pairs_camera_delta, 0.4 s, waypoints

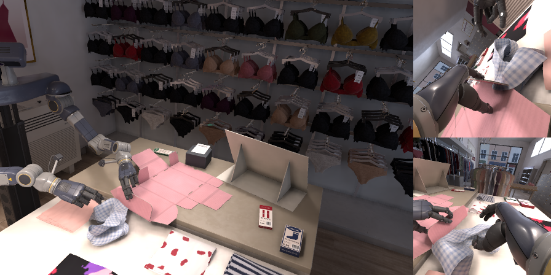R -436 238 1123, 49 59 64, 82 -8 -56, 59, tips 15 10 124, 23 85 125, 6 84 125, -10 40 66, -21 39 60. L -338 250 1279, 30 95 1, -18 4 98, 79, tips 12 -1 126, 23 -91 128, 6 -100 126, -10 -41 62, -22 -40 56. Base. Camera 820, 7 -91 -41

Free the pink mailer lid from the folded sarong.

R: position x=+4 y=-21 z=+80 rotation rx=+4.4 ry=+3.6 rz=+7.4 grip=+7 thumb thumb_x=+0 thumb_y=-4 thumb_z=+0 index index_x=+0 index_y=+3 index_z=+0 middle middle_x=+0 middle_y=+4 middle_z=+0 ring ring_x=+0 ring_y=+0 ring_z=+0 little little_x=+0 little_y=+0 little_z=+0 | L: position x=-3 y=+8 z=-1 rotation rx=+0.6 ry=+4.0 rz=+2.1 grip=-13 thumb thumb_x=+3 thumb_y=-10 thumb_z=+1 index index_x=+0 index_y=+1 index_z=-1 middle middle_x=+0 middle_y=+8 middle_z=+0 ring ring_x=+0 ring_y=-1 ring_z=-2 little little_x=+1 little_y=+0 little_z=-1 | base forward=+0 left=+0 turn_left=+0.0
